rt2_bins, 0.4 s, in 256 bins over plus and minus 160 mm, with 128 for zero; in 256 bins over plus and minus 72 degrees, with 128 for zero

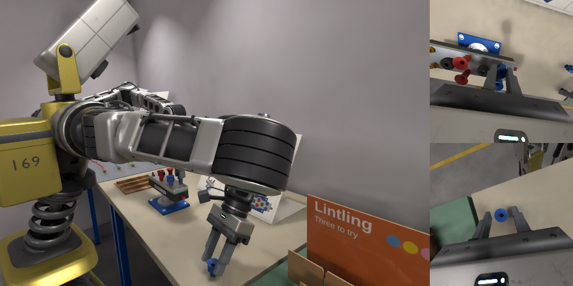R 197 -325 31, -49 13 -86, 26 97 0, 44. L 351 -17 140, 1 0 -100, -16 -99 0, 20. Base. Camera -137 -681 405, 70 69 -20, 70 -71 -5

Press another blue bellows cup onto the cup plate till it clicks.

0 128 128 128 128 128 128 152 128 128 130 128 128 128 226 128 128 128
